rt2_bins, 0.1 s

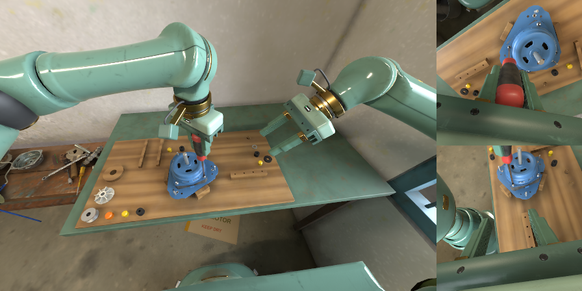R 401 -167 247, -1 71 -71, 100 1 -1, 58. L 414 10 229, 2 -1 -100, 68 74 1, 29. Base. Camera 164 -9 520, 65 -7 -75, -11 -99 0

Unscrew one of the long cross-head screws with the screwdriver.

0 128 128 128 128 128 128 120 128 128 128 128 128 171 255 128 128 128
